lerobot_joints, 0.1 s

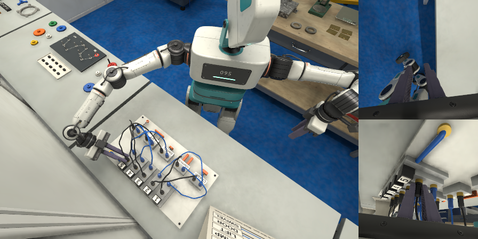R joints 80 56 -90 42 -42 91 77, 531 -393 918, 5 73 -68, -100 8 0, 14. L joints 126 81 -99 123 -65 108 -68, 307 339 1056, -4 -8 -100, 91 -42 0, 27. Torso joints 347. Base. Camera 738 -84 1767, -48 -10 -87, -21 98 0
{"right_j1.pos": 80.4, "right_j2.pos": 56.4, "right_j3.pos": -89.6, "right_j4.pos": 41.9, "right_j5.pos": -41.6, "right_j6.pos": 91.5, "right_j7.pos": 76.6, "right_grip.pos": 11, "left_j1.pos": 126.2, "left_j2.pos": 81.3, "left_j3.pos": -98.7, "left_j4.pos": 123.3, "left_j5.pos": -64.9, "left_j6.pos": 107.7, "left_j7.pos": -68.4, "left_grip.pos": 21, "t1.pos": 346.6, "forward.pos": 0.0, "left.pos": 0.0, "turn_left.pos": 0.0}

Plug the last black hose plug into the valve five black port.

{"right_j1.pos": 80.9, "right_j2.pos": 56.8, "right_j3.pos": -89.7, "right_j4.pos": 43.2, "right_j5.pos": -42.0, "right_j6.pos": 91.0, "right_j7.pos": 77.4, "right_grip.pos": 0, "left_j1.pos": 126.3, "left_j2.pos": 81.4, "left_j3.pos": -98.7, "left_j4.pos": 123.2, "left_j5.pos": -64.9, "left_j6.pos": 107.8, "left_j7.pos": -68.4, "left_grip.pos": 21, "t1.pos": 346.6, "forward.pos": 0.0, "left.pos": 0.0, "turn_left.pos": 0.0}
